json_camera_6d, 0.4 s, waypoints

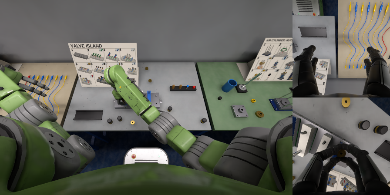R -138 18 758, 0 47 88, -86 46 -24, 0, tips 19 -3 145, 18 6 147, -18 2 144, -18 -5 147. L -573 -30 594, 0 47 88, -100 0 0, 126, tips 18 74 147, 18 -74 147, -18 -74 147, -18 74 147. Base. Head 0 62. Camera 764, 0 -47 -88
{"right": {"position": [-0.138, 0.018, 0.758], "rotation": [0.515, 0.758, -0.400, -0.857, 0.455, -0.241], "gripper": 0.000, "thumb": [0.019, -0.003, 0.145], "index": [0.018, 0.006, 0.147], "middle": [-0.018, 0.002, 0.144], "ring": [-0.018, -0.005, 0.147]}, "left": {"position": [-0.573, -0.030, 0.594], "rotation": [-0.001, 0.884, -0.468, -1.000, -0.003, -0.002], "gripper": 0.126, "thumb": [0.018, 0.074, 0.147], "index": [0.018, -0.074, 0.147], "middle": [-0.018, -0.074, 0.147], "ring": [-0.018, 0.074, 0.147]}, "base": [0.000, 0.000, 0.000], "head": [0.001, 1.082]}

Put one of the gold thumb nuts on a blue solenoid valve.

{"right": {"position": [-0.138, 0.018, 0.758], "rotation": [-0.287, 0.846, -0.450, -0.958, -0.252, 0.137], "gripper": 0.000, "thumb": [0.018, 0.025, 0.126], "index": [0.018, -0.037, 0.113], "middle": [-0.018, -0.036, 0.115], "ring": [-0.018, 0.037, 0.113]}, "left": {"position": [-0.573, -0.030, 0.594], "rotation": [-0.001, 0.883, -0.468, -1.000, -0.002, -0.002], "gripper": 0.126, "thumb": [0.018, 0.074, 0.147], "index": [0.018, -0.074, 0.147], "middle": [-0.018, -0.074, 0.147], "ring": [-0.018, 0.074, 0.147]}, "base": [0.000, 0.000, 0.000], "head": [0.000, 1.081]}
